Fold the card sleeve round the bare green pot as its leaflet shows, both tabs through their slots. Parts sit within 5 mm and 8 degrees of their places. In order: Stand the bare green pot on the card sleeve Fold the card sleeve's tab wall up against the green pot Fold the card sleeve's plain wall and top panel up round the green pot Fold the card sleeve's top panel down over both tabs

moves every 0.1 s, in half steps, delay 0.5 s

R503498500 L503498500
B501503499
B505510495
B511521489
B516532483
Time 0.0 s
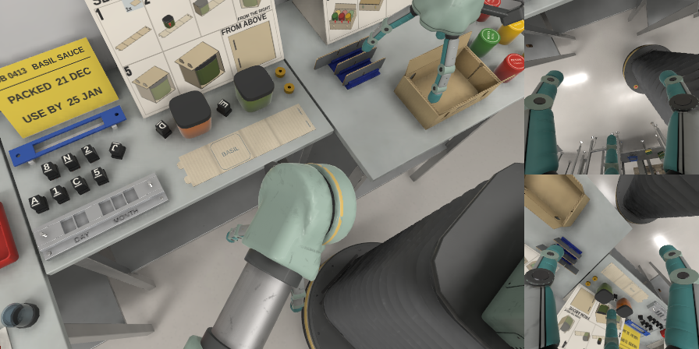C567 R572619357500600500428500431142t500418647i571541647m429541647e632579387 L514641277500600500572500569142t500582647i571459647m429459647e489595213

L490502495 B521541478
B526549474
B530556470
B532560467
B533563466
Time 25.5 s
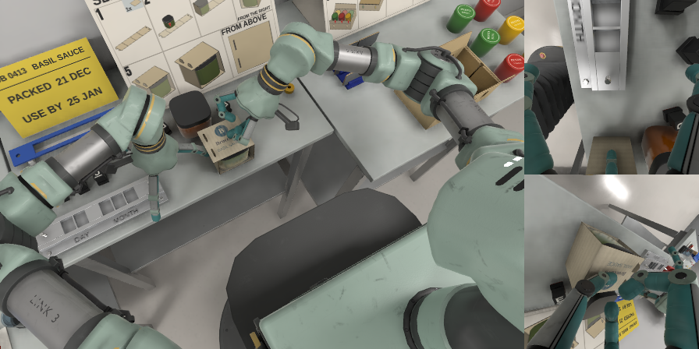C567 R491675349449581472429441461010t500501646i516510609m483510608e591640362 L454686329496600498415498552142t500604631i590448633m409448632e416621273

R523424499502500497500t500497502 L453448463499500504500m498499499
R549402495506500492500t500501500 L448418448498500506500
R581396492508500484500t500501499 L457394439
R603400488511500481500t500502499 L469378433498500503500
R604414486511500481500 L478384437
R588434488508500484500 L484404448
R562456491506500487500 L489434466497500501500
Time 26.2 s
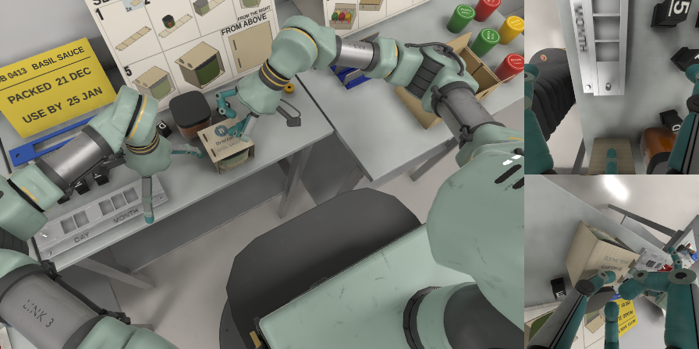C567 R492670349449581472429442461010t500498648i516510609m483510608e591637363 L450684327495600498415497552142t500604631i590448633m411449633e413619269

L495464482
R514490497
hold
hold
hold
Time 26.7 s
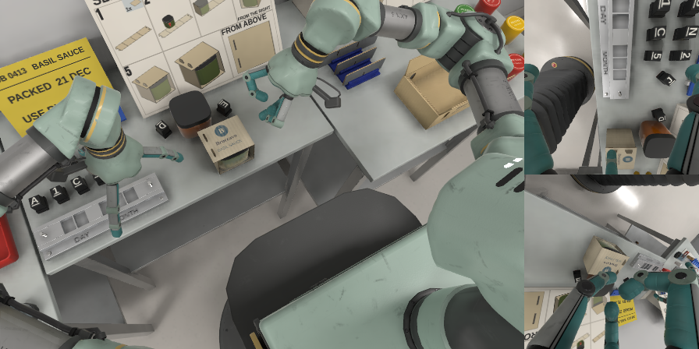C567 R510652348458588478423453458009t500500647i516510609m483510608e601622367 L442662314493600497415495552142t500604631i590448633m409448632e407604258

hold
hold
hold
R503498499
hold
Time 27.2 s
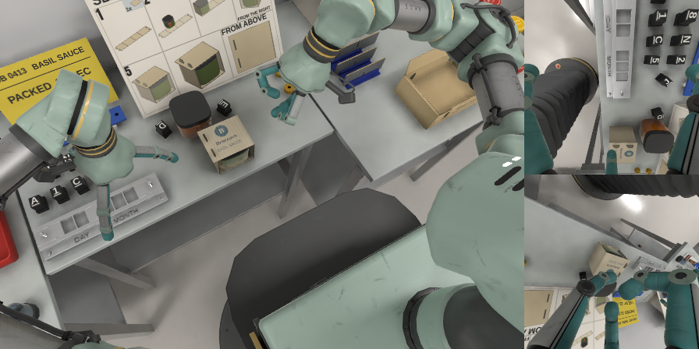C567 R514649347461590479421456457009t500500647i516510609m483510608e603618367 L442658312493600496415496552142t500604631i590448633m409448632e406602257

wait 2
Rt500499500
Rt500488504i504502511m497502511
Rt500461509i518510531m483510531
Rt500436504i540523537m460523537
Rt500440497i548528525m452528525
Rt500455491i534520509m466520509
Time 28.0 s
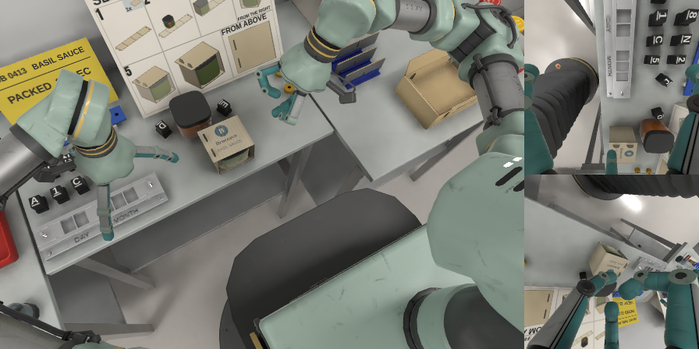C567 R514649347461590479421456457009t500500647i516510609m483510608e603618367 L442658312493600496415496552142t500604631i590448633m409448632e406602257

Ri519511499m481511499
hold
hold
hold
hold
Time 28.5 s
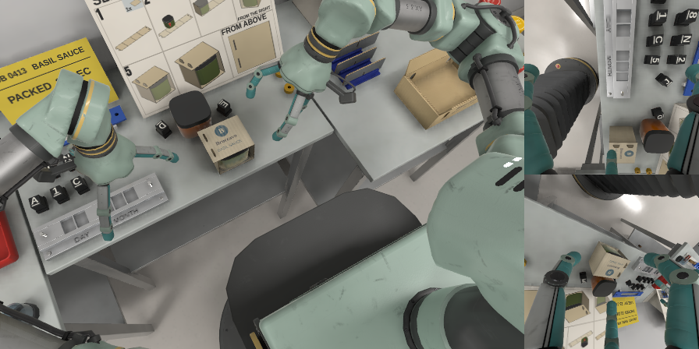C567 R514649347461590479421456457119t500433652i559534648m441534648e603618367 L442658312493600496415496552142t500604631i590448633m409448632e406602257

hold
hold
hold
hold
hold
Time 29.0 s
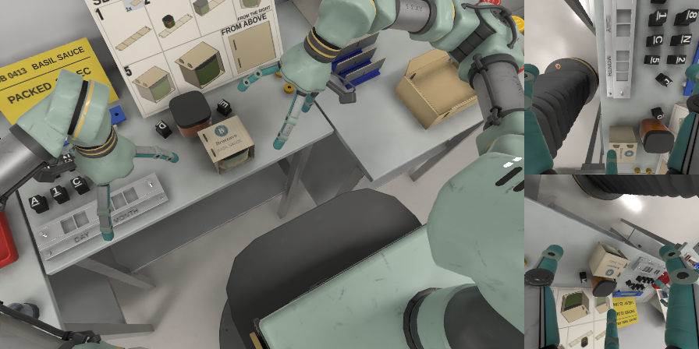C567 R514649347461590479421456457142t500418647i570541647m430541647e603618367 L442658312493600496415496552142t500604631i590448633m409448632e406602257

hold
hold
hold
hold
hold
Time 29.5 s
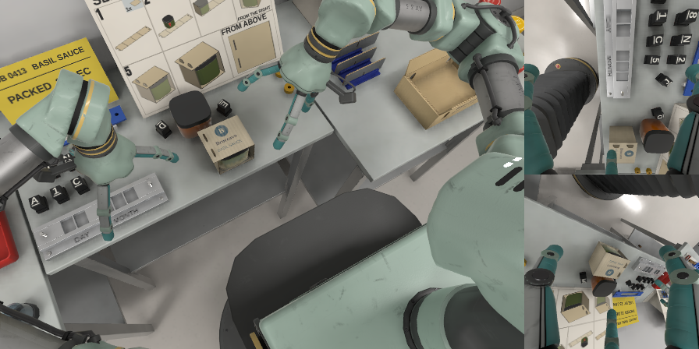C567 R514649347461590479421456457142t500418647i570541647m430541647e603618367 L442658312493600496415496552142t500604631i590448633m409448632e406602257

done
